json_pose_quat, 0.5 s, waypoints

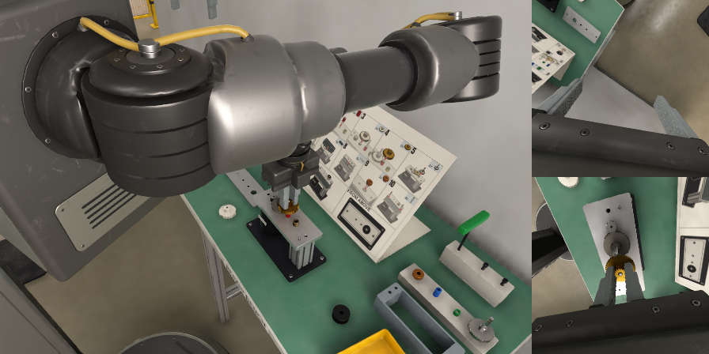R 388 -213 979, 0 0 -100, 91 -41 0, 14. L 583 188 1256, 0 0 -100, 0 100 0, 110. Base. Camera -92 -473 1554, 61 41 -68, 55 -83 0
{"right": {"position": [0.388, -0.213, 0.979], "rotation": [0.001, -0.839, -0.543, 0.000], "gripper": 0.014}, "left": {"position": [0.583, 0.188, 1.256], "rotation": [0.000, 0.000, -1.000, 0.000], "gripper": 0.110}, "base": [0.000, 0.000, 0.000]}

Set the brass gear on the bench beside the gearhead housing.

{"right": {"position": [0.388, -0.214, 1.022], "rotation": [0.000, -0.840, -0.543, 0.000], "gripper": 0.000}, "left": {"position": [0.582, 0.188, 1.256]}}
